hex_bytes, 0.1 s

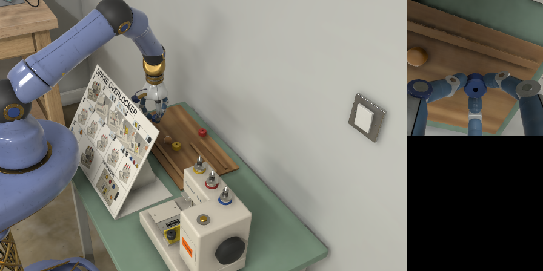R -130 979 1381, 1 100 0, -31 0 95, 24, tips 0 -20 146, 17 10 146, -17 10 146. Base. Camera 1037, 2 61 79, 100 -4 0

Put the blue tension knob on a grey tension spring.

8037F47FA800800800F0A8008008007F27F27F9800800800800800800
